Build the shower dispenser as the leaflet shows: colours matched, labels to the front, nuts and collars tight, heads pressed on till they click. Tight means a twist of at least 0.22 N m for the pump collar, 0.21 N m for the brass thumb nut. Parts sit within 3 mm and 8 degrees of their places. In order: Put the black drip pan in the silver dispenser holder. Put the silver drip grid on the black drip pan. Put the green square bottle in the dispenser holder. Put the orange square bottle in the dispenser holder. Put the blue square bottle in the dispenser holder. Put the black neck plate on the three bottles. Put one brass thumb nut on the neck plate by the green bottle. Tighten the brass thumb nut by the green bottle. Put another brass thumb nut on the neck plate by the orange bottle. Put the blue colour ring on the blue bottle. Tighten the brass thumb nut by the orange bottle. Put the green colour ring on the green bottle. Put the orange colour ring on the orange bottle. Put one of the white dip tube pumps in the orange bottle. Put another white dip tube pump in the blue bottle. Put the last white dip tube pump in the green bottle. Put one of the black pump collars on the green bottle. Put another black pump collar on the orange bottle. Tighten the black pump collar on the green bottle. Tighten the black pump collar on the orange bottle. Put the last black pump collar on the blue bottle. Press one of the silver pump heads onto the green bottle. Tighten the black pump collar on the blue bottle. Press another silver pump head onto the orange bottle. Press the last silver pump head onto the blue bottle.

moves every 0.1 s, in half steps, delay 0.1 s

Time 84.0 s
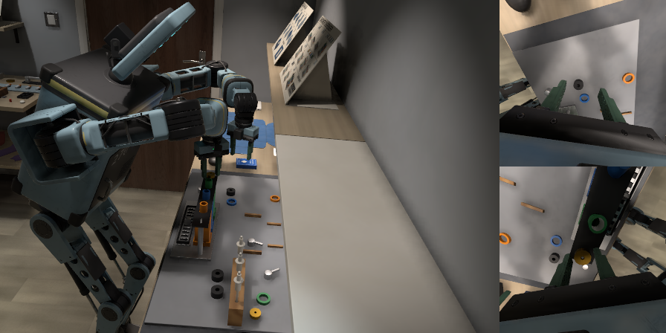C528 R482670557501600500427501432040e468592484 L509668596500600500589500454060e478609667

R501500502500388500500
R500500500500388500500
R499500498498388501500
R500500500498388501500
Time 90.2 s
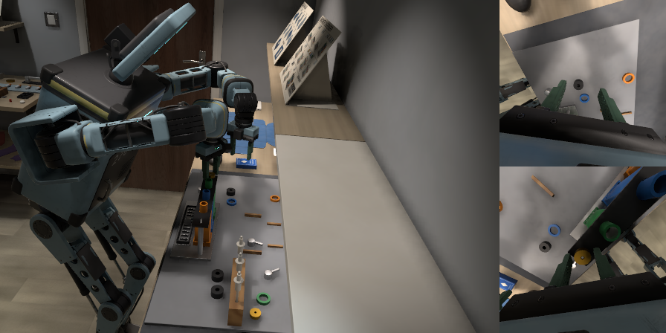C528 R482670557501600499439500421041e469594484 L509668596500600500589500454060e478610667

R502460499500496500500
R503450493500496500500
R505452485501494502500 L499502498
R513468471499490503500 L497514483
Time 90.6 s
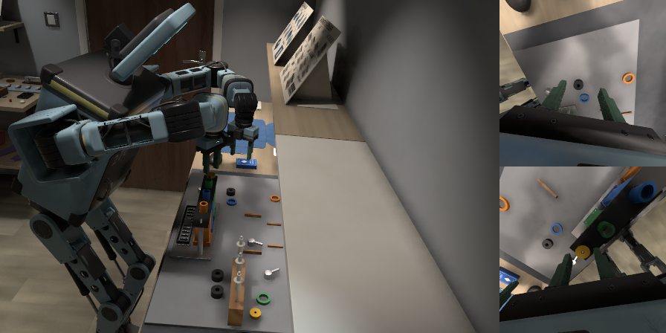C528 R482661556501600499442500419041e467589481 L509668596500600500589500454060e478610667

R524488455499484503505 L493530466
R535508438499478503500 L491548451
R541526425500474504500 L488560439
R543542421500472504500 L484568430
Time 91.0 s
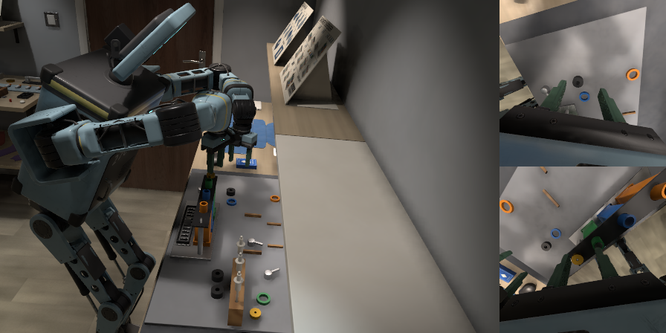C528 R488660545498600499453499412046e467592470 L507676588500600500589500454060e484613659

R543550421499474503500 L484572425e543528436
R543556421501476502500 L484568430
R542560420502476503504 L486556440
R539558419500478504500 L490542454498500501500
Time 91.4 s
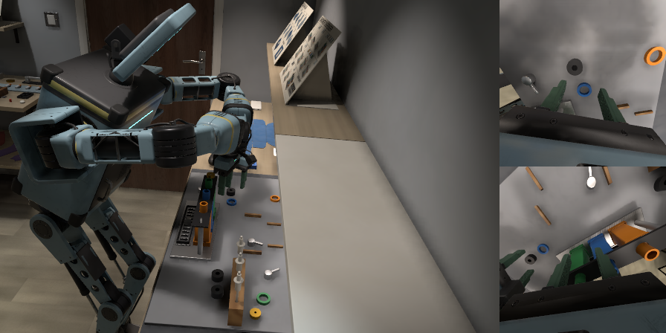C528 R497671527496600500472498404046e465602458 L504692573500600501589500454060e492620645

R539556419499482503505 L493530469
R541554418501482502500e487526464 L496516486
R543548414501480502500e487524468
R549538413501482502500e490528473
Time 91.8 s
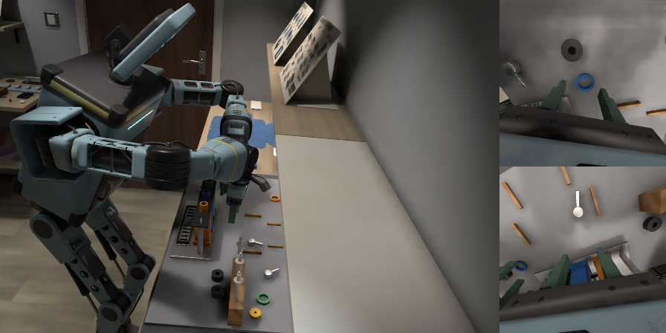C528 R506683509493600499487498401052e462609450 L502697567500600500589500454060e494622641

R554530412502482503500
R557516410501484502500
R555508407499486503500
R546508403499490503500
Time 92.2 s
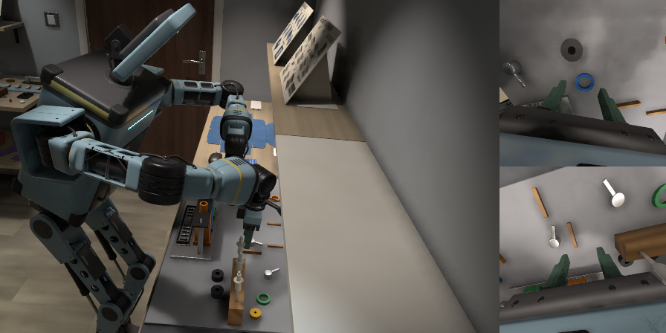C528 R518689489491600500499500400052e461614447 L502697567500600500589500454060e494623641

R536508400501492502500 L500500500
R526508394
R517506391498498501500
R507508390499498503500
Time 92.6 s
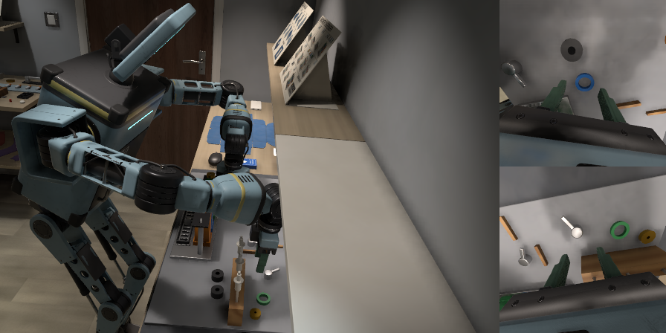C528 R525690466489599500504500400052e459618443 L502697567500600500589500454060e494623641

R500512394499500503500
R492514404
R484516418498500501500
R485514438
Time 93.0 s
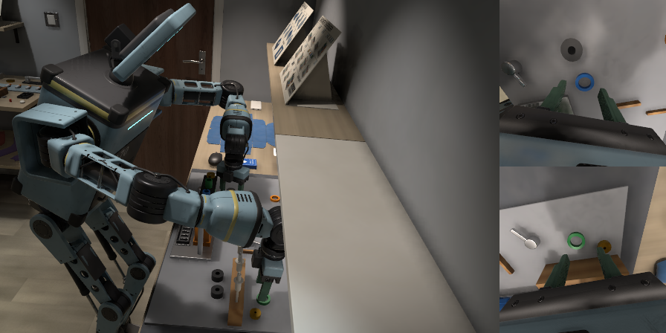C528 R524693444487599500505500400052e455621438 L502697567500600500589500454060e494623641

R489510460498500501500
R495504480
hold
R500500500
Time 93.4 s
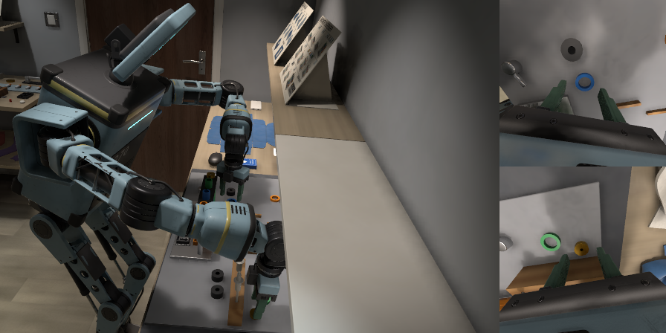C528 R522695436486599499505500400052e454622437 L502697567500600500589500454060e494623641

hold
R500502500500498500500
R502510503500486500500
R501520506500478500500
R500526504500484500500
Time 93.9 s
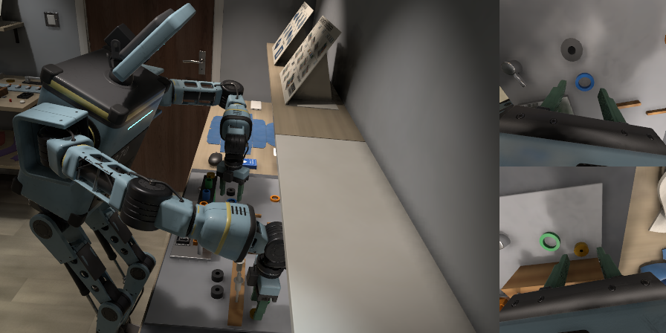C528 R522697437486599498514500401052e455623438 L502697567500600500589500454060e494623641

R501528502
R500522500
R500516500
hold
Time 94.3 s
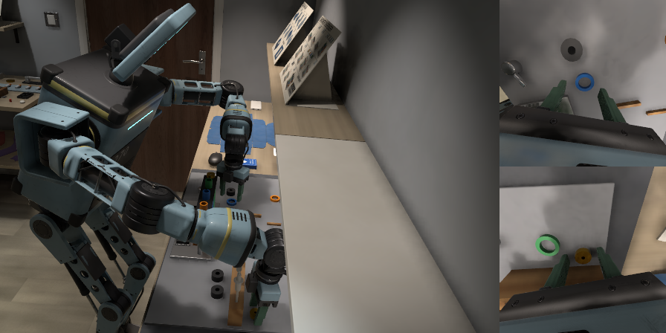C528 R522702437486599497516500401052e455626439 L502697567500600500589500454060e494623641

hold
R500500500500500500460
R500500500500500500460
R500500500500500500460
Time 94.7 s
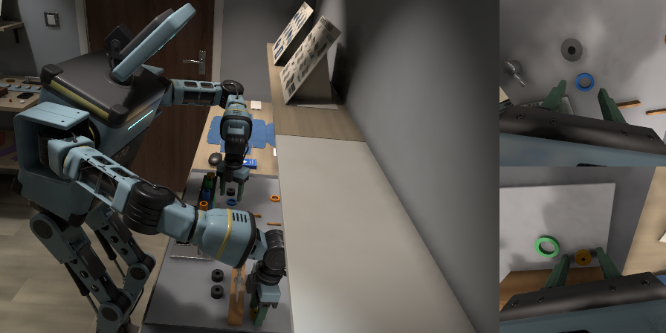C528 R522702437486599497516500401036e455626439 L502697567500600500589500454060e494623641

R500500500500500500464
hold
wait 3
R505480504500498500500
R509462511500496500500
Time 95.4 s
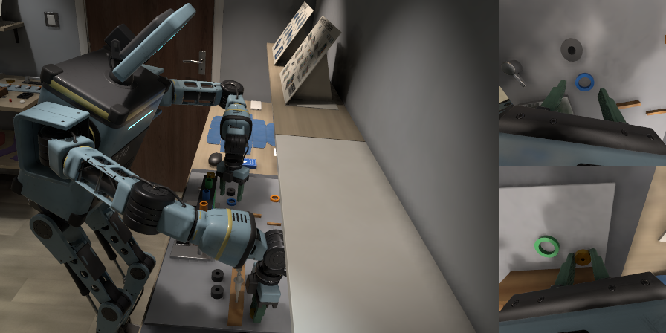C528 R522702437486599497516500401028e455625439 L502697567500600500589500454060e494623641

R511454526501490497500
R509462544501484497500e504468502
R510468565501478497500
R511476585502474499500
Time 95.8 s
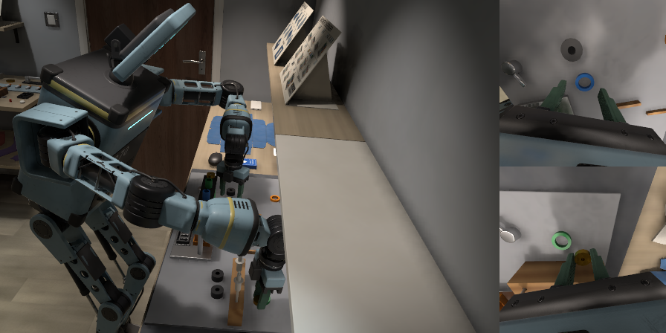C528 R525693444489599496526499403028e456619440 L502697567500600500589500454060e494623641

R505486596502472499500
R501488600502470496500
R491492600502468496500
R481496594502468499500
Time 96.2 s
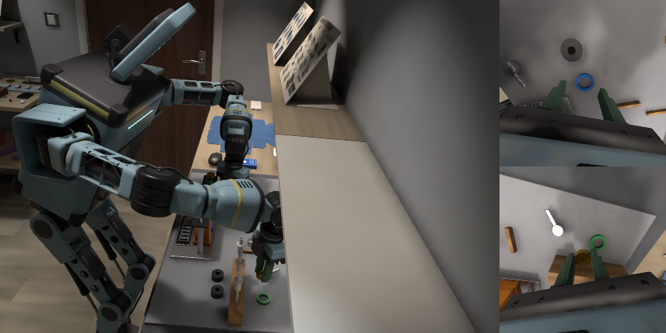C528 R526689465492600495547499412028e459616444 L502697567500600500589500454060e494623641

R470496580502464499500
R460494568502460499500
R447488554502458499500
R439480542502456499500e487474480
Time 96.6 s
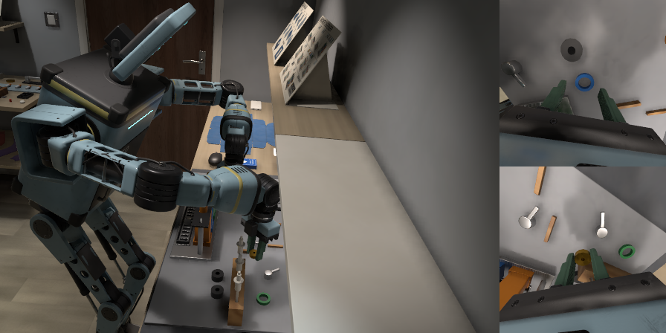C528 R518688483495600493570499429028e459613443 L502697567500600500589500454060e494623641

R438464534500452500500
R442450529500448500500
R447442524500446500500
R448440518497444499500
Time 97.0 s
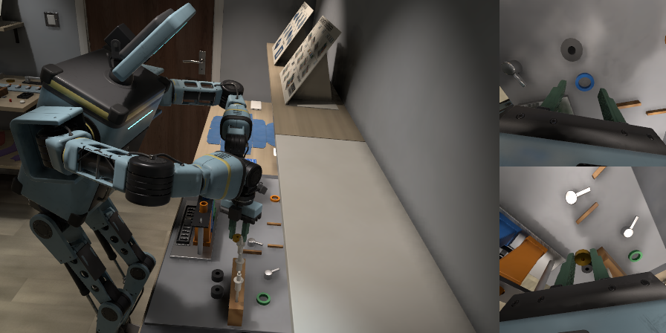C528 R505680490499600492592498460028e454606438 L502697567500600500589500454060e494623641

R454440512497440499500
R459440506497438502500
R454448505495438503500e480464487
R447460505496440500500
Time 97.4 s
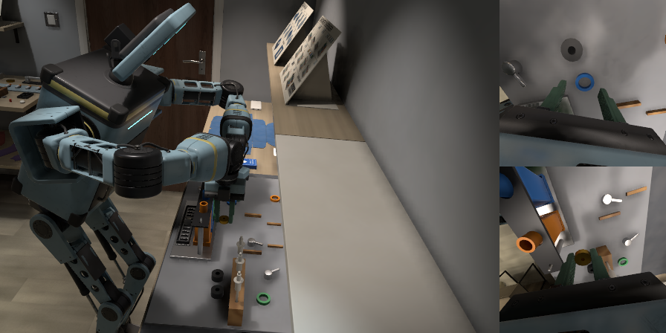C528 R495667493503599490600497505028e450598434 L502697567500600500589500454060e494623641

R446476501496446500500
R449492494495454503500
R461502491497468502500
R472506494498480501500
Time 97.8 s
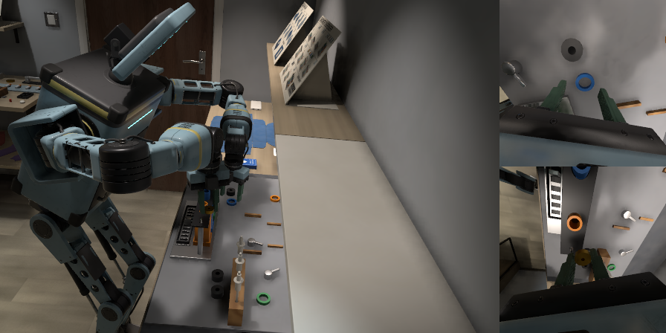C528 R483663492507599488590499543028e445597430 L502697567500600500589500454060e494623641

R483506496498490501500
hold
hold
hold
